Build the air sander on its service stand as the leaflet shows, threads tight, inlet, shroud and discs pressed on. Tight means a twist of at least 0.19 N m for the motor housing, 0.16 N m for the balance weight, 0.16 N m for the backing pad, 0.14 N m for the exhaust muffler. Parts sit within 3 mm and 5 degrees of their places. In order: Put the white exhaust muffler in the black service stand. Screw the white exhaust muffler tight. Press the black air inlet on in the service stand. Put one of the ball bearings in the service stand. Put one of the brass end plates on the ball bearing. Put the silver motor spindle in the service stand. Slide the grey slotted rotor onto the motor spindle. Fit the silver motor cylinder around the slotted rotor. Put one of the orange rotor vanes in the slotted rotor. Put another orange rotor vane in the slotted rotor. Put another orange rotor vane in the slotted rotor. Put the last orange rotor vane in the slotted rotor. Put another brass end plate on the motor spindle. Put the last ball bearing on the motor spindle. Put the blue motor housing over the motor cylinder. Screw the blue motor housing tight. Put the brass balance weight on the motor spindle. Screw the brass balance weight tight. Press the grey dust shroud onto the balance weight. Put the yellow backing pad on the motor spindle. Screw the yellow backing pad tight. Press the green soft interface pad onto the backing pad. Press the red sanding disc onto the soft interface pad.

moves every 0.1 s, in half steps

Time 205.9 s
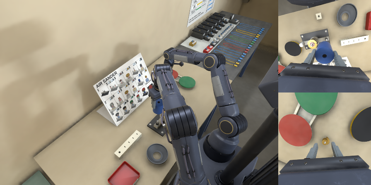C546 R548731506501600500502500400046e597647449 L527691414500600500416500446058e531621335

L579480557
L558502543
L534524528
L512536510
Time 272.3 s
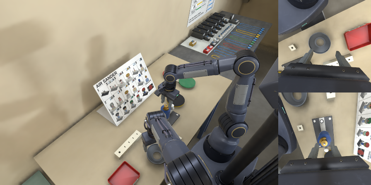C546 R537701423500600500426500567039e608616405 L516714361500600500407500463077e529618293

R523462532500468500509 L525566511
R536482546500452500500 L524562509
R545502550500440498510 L522550506
R549512549500436498500 L515534503
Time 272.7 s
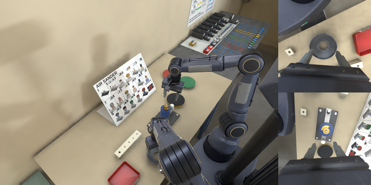C546 R545699433500600500406500535058e614616408 L520726363500600500407500463077e525618302

R549516551500436500509 L510522500
R552514553500436500500 L504510499
R552512553500436500509
R550510555500436500500 L502500500
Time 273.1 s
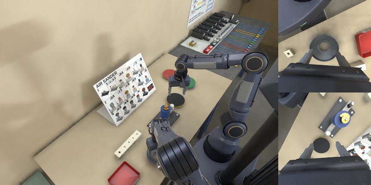C546 R555702444500600499401500488076e620617410 L521729363500600500407500463077e523618304

R549510557500436500510
R549510557502436500500
R551510557502436500509
R548512555500436500500
